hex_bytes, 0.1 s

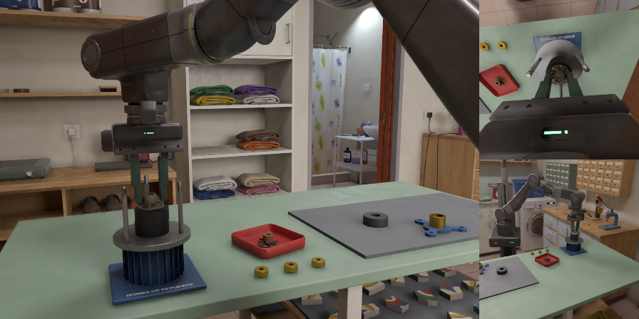R -154 163 669, 0 100 0, -94 0 -34, 31. Camera 318, 0 16 99, 100 1 0

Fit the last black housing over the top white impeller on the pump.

8008007D5800800800B7E
